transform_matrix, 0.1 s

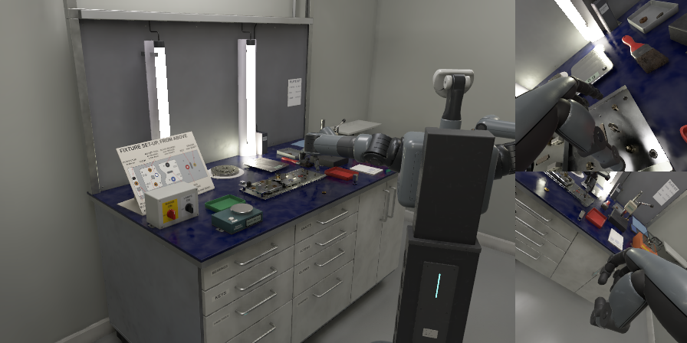R 521 -122 174, 0 0 -100, 54 84 0, 10, tips 17 28 108, 26 65 109, 6 44 75, -13 40 67. L 638 564 60, 3 4 -100, -39 -92 -5, 69, tips 17 12 122, 29 -103 124, 6 -44 75, -13 -41 66. Base. Camera -1460 244 733, 91 26 -32, 27 -96 0
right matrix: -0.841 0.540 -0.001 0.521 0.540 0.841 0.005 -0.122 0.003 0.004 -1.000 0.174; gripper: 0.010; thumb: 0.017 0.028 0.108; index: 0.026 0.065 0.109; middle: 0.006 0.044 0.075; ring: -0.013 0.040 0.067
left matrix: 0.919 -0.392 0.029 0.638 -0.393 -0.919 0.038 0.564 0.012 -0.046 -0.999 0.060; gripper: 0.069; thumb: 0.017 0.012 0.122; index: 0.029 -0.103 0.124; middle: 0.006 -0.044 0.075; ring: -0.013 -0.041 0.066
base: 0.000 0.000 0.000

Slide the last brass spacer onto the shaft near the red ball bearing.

right matrix: -0.841 0.540 0.000 0.520 0.540 0.841 0.005 -0.122 0.002 0.004 -1.000 0.174; index: 0.025 0.065 0.109; ring: -0.013 0.040 0.066
left matrix: 0.886 -0.463 0.034 0.611 -0.464 -0.885 0.027 0.552 0.018 -0.040 -0.999 0.067; gripper: 0.052; thumb: 0.016 0.002 0.124; index: 0.028 -0.088 0.122
base: 0.000 0.000 0.001
